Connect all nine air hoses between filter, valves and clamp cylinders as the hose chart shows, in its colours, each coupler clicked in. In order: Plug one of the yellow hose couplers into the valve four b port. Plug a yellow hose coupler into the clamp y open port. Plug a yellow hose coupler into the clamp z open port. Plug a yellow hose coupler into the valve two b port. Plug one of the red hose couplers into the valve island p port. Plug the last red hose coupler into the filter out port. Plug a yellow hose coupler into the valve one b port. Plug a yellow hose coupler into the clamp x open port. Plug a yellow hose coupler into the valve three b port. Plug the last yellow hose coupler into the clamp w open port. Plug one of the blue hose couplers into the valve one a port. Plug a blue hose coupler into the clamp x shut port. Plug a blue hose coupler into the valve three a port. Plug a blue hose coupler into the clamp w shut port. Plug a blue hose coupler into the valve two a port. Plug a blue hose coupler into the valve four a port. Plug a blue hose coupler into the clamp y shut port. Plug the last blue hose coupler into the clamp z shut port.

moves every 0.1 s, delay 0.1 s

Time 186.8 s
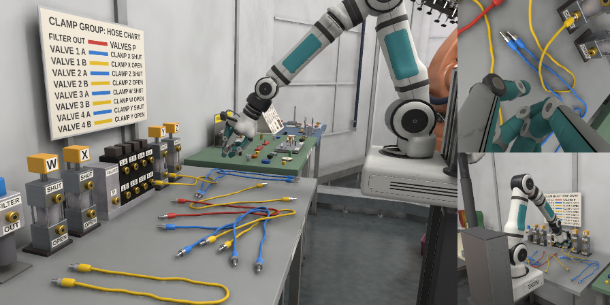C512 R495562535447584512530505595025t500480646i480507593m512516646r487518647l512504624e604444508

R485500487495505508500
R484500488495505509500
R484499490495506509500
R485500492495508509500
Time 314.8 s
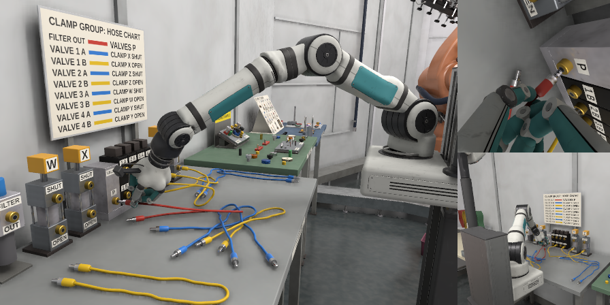C512 R436583475452583529526481595014t500491647i480507593m516521646r498509646l512504624e555486481

R499498501
R499498501
R499498501
R499499501
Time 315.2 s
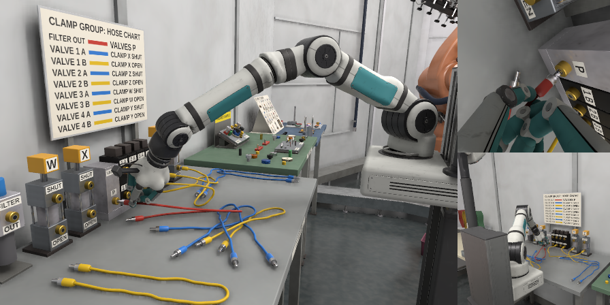C512 R435583475452583529526482595014t500491647i480507593m516521646r498509646l512504624e554487481

R499499502
hold
hold
hold
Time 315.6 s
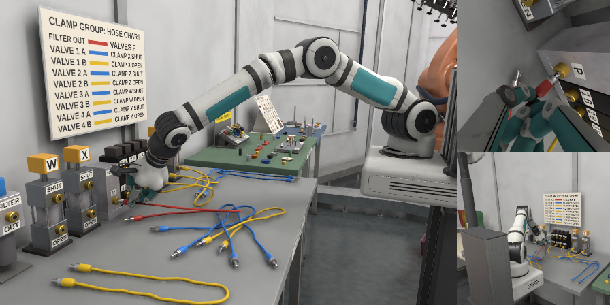C512 R435583475452583529526481595014t500491647i480507593m516521646r498509646l512504624e554487481

hold
R499498501
R498498501
R498499502
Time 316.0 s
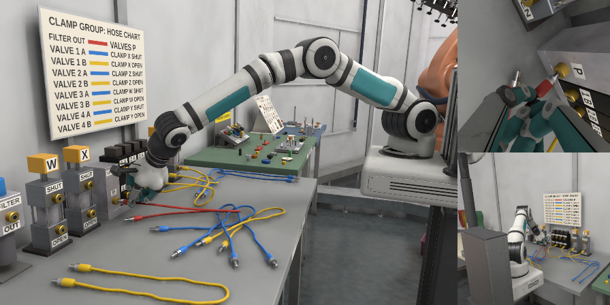C512 R434583475452583529525481595013t500491647i480507593m516521646r498508646l512504624e554488481

R497499502
R497499502
R497498502
R498498502t500505497
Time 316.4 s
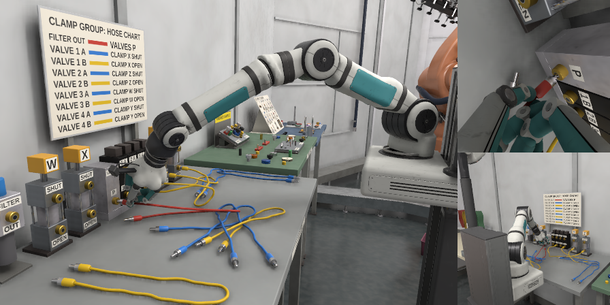C512 R433583476453583529526481595014t500491647i480507593m516521646r497508646l512504624e553489481

R499498501
R499498501t500508494
Rt500506496
Rt500505497
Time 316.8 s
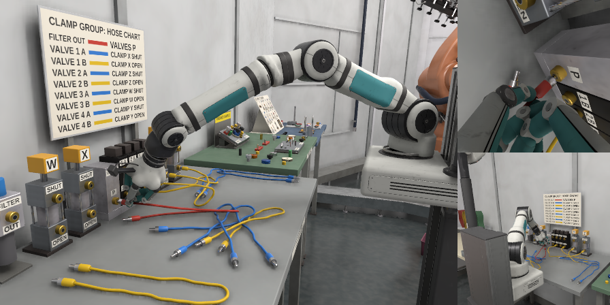C512 R433583476453583529526481595013t500491647i480507593m516521646r497508646l512504624e553489482

Rt500498498r495504501
Rt500497499
Rt500498499
Rt500500499
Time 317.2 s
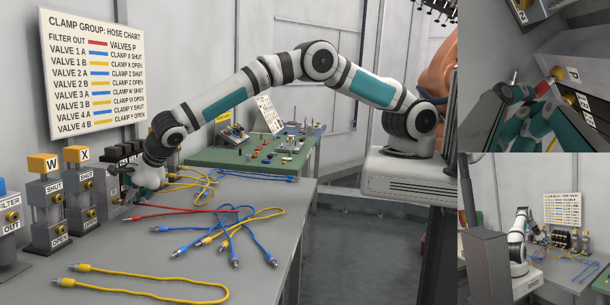C512 R432583476452583529526482595018t500489645i480507593m516521646r493511646l512504624e553489482

Rt500500499
hold
hold
hold
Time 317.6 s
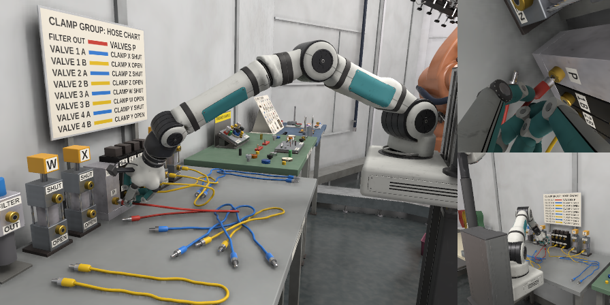C512 R432583476452583529526481595019t500488644i480507593m516521646r492512647l512504624e553489482

Rt500500501
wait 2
R502499501500498499500
R502499501499495498500
R502499501498493498500
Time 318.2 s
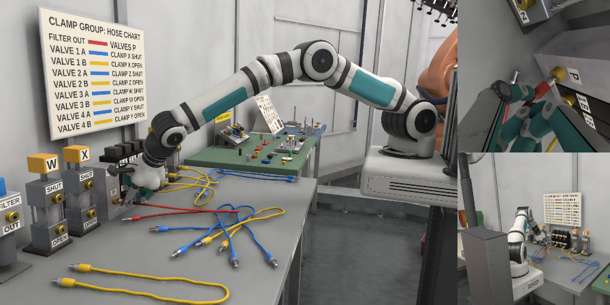C512 R432583476453584527522482596019t500488645i480507593m516521646r492512647l512504624e553489482

R503499502498491498500
R503499502498490497500
R503500502498491497500
R502500501498492497500
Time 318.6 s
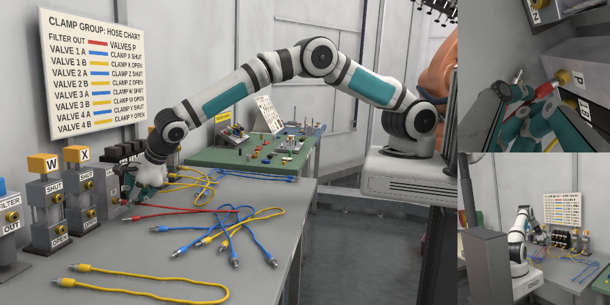C512 R433583476453586518508484598019t500488645i480507593m516521646r492512647l512504624e554486485

R502499501499494498500
R502498501499497499500
hold
hold
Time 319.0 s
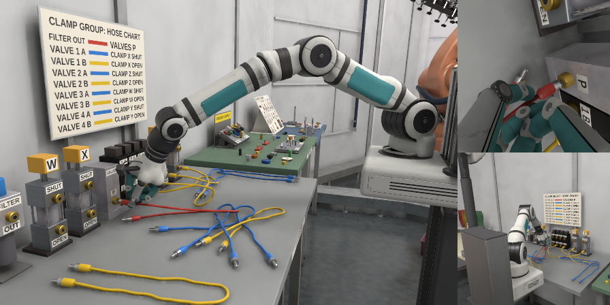C512 R433584476454588514502485599019t500488645i480507593m516521646r492512647l512504624e554486486

Rt500506500r505493498
hold
hold
Rt500502499
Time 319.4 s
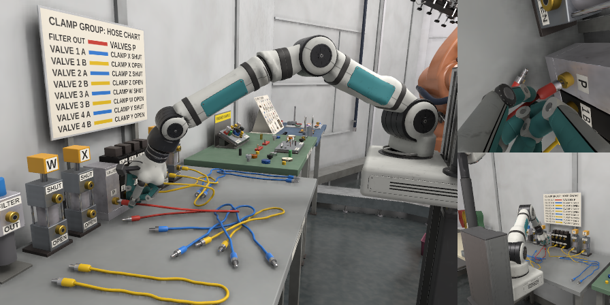C512 R434583476454588514502485599015t500491647i480507593m516521646r494509647l512504624e554486486

Rt500503499r503496498
Rt500503498
hold
hold
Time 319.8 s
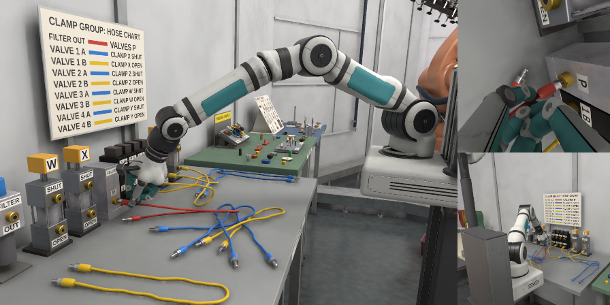C512 R434583476454588514502485599015t500490647i480507593m516521646r494509647l512504624e554486486

Rt500504498
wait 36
R500499501
R499499502
R498499502
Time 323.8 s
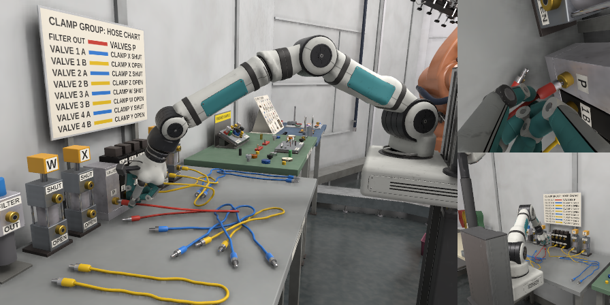C512 R433583476454588514502485599015t500490647i480507593m516521646r494509647l512504624e553486486

R497499502
R497499502
R496499503
R496499503
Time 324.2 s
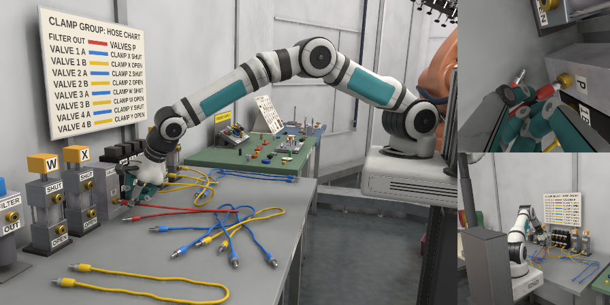C512 R433583476454588514502485599015t500490647i480507593m516521646r493508647l512504624e553487486

R496499503
R495499503
R494499503t500508495
R494499503t500511493
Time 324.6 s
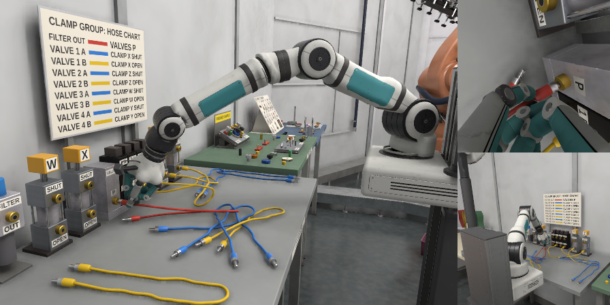C512 R432584476455588514502485599016t500490647i480507593m516521646r491507647l512504624e552489486

R494499504t500513492
R493499504t500515490
R492499504t500518488
R492499505t500520487
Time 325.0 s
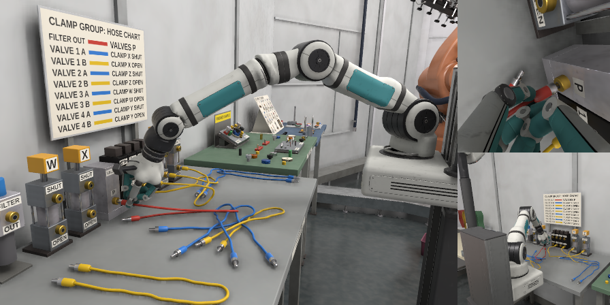C512 R431584476455588514501485599015t500491646i480507593m516521646r491507647l512504624e552490486

R493499505t500522486r510496496
R493499505r513496496
Rt500519488r515497496
Rt500516490r516499496
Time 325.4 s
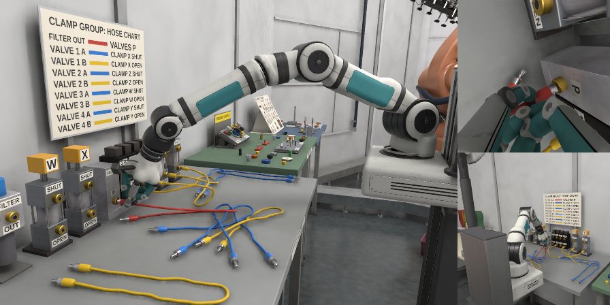C512 R430583477455588514501485599015t500492647i480507593m516521646r492508647l512504624e551490486

Rt500514492r516497496
Rt500511493r518497494
R496500504t500509494r519496493
R497500504t500506496r520494490
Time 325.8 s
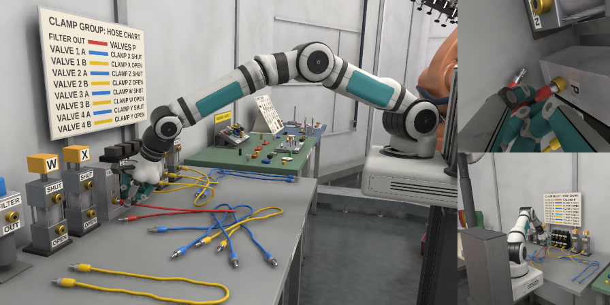C512 R430583477455588514501485599015t500490648i480507593m516521646r492507648l512504624e552490487

R499500503t500505496r520493489
R500500502r519493489
R501499501t500506496r517492489
R502499501t500508494r514490489
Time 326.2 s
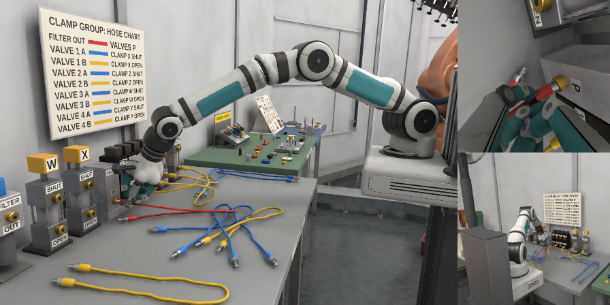C512 R431584477454588514502485599014t500490647i480507593m516521646r498508647l512504624e552489487

R503499500t500511493r511488489
R505498500t500510494r508486490
R505498499t500507497r505484490
Rt500505498r502483490
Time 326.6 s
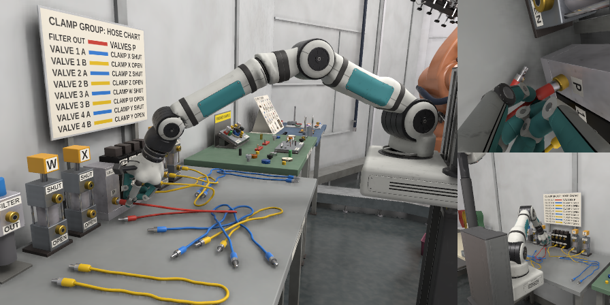C512 R431583477454588514502485599013t500490646i480507593m516521646r499508646l512504624e553487486

R504499500t500504499r499481490
Rr499481490
R504500500r498481490
Rt500504498r498489494
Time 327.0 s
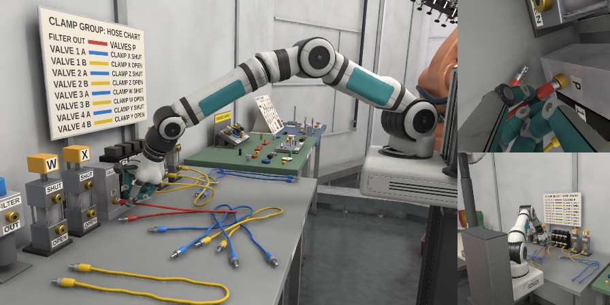C512 R432583477454587514502485599013t500489647i480507593m516521646r498506646l512504624e553487486

Rt500501498r495500499
Rt500494500r493505501
Rr493506501
Rt500498498
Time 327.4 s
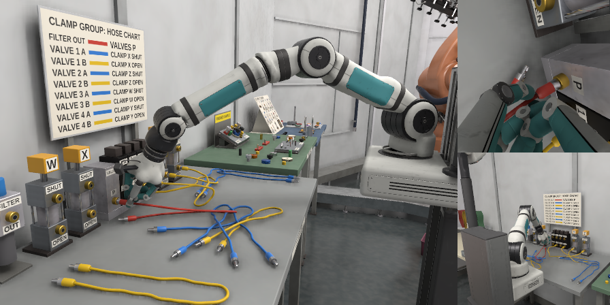C512 R432584477454588514502485599019t500485647i480507593m516521646r493510646l512504624e553487486

Rt500501498
Rt500502498
hold
hold
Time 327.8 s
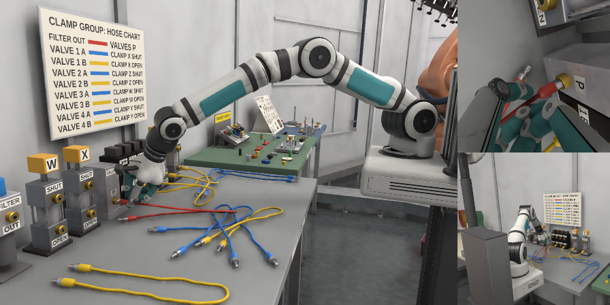C512 R432584477454588514502485599021t500487645i480507593m516521646r491513646l512504624e553487486

Rt500499501
Rt500498501
Rt500497502
Rt500498501
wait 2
R502497500
R502496500
R503493500
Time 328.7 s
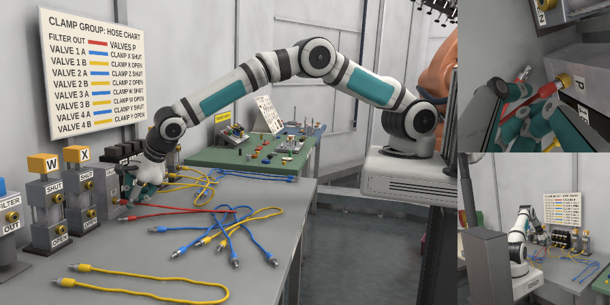C512 R432583476454588514502485599023t500484646i480507593m516521646r491513646l512504624e553487486

R504490500
R504487499
R505486499
R508485500
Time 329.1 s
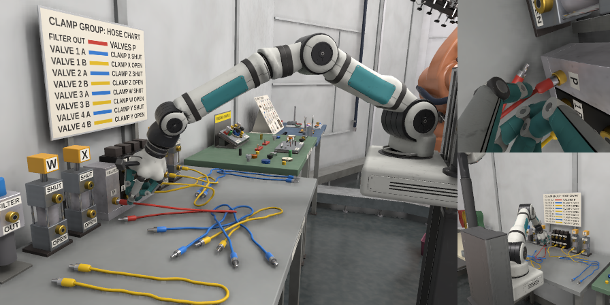C512 R434579476454588514502485599023t500484646i480507593m516521646r491513646l512504624e555483486

R511485500
R513486500500499500500
R515486500500497500500
R515489502500494500500
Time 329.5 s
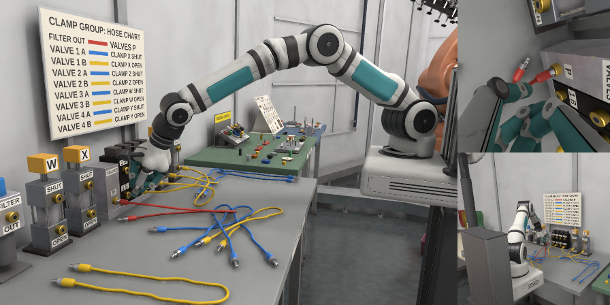C512 R438573476454588514500485599023t500484646i480507593m516521646r491513646l512504624e560476487

R513493505500490500500
R512496507500488499500
R512498508500486499500
R512499508500485500500
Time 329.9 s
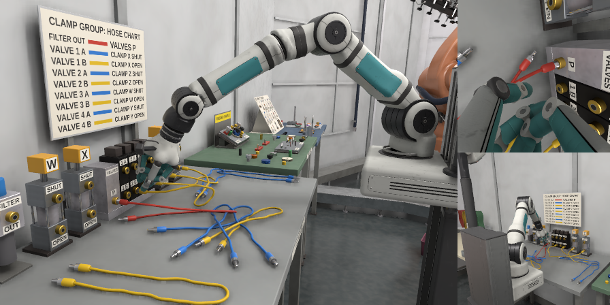C512 R443571477452588506485485598023t500484646i480507593m516521646r491513646l512504624e564470490

R511498508500485500500
R511498508500485499500
R511499508499485499500
R511500508499485499500
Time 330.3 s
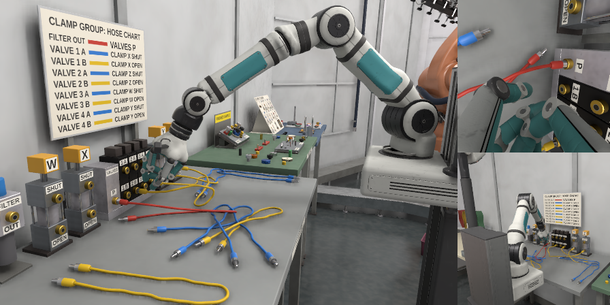C512 R448571480453588496463485592023t500484646i480507593m516521646r491513646l512504624e567466495

R511499508500486500500
R509498506500489500500
R506499504500493500500
R503499502500496500500
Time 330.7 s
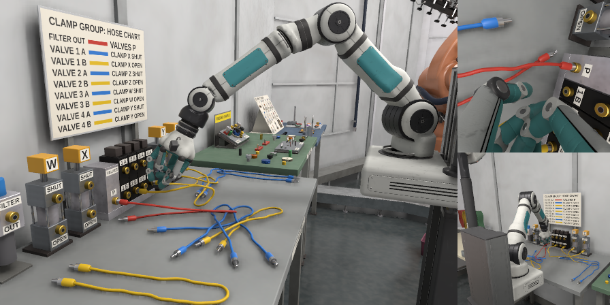C512 R452571483455588487447485583023t500484646i480507593m516521646r491513646l512504624e568464498

hold
hold
hold
R502498501
R502499502 B500501500
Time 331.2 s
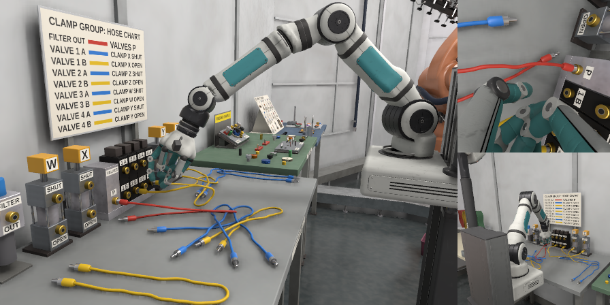C512 R452571483455588486445485582023t500484646i480507593m516521646r491513646l512504624e568464498

R502499503 B500502500
R502499503 B500503500
R503498503 B499503500
R503498504 B499504500
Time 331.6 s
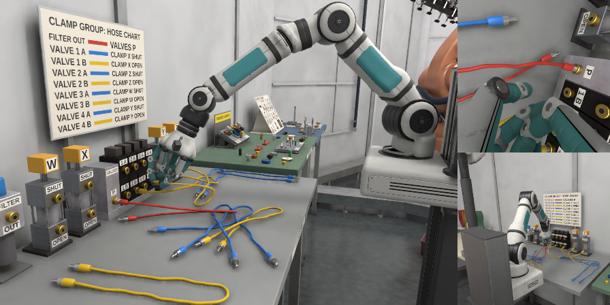C512 R452571483455588486445485582023t500484646i480507593m516521646r491513646l512504624e568464497

R503498506 B500505500
R503499506 B500506500
R503500507 B499506500
R504499508 B499507500
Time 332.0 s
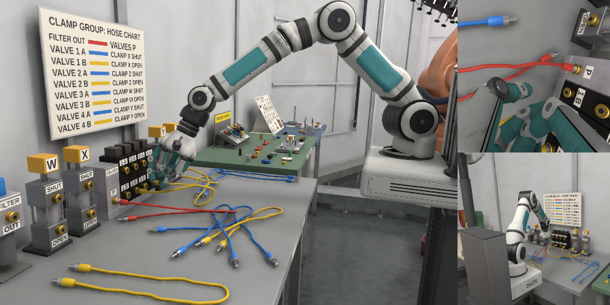C512 R452571483455588486445485582023t500484646i480507593m516521646r491513646l512504624e568464496

R504498508 B499508500
R504499508 B499508500
R504500509 B499509500
R505499511 B499510500
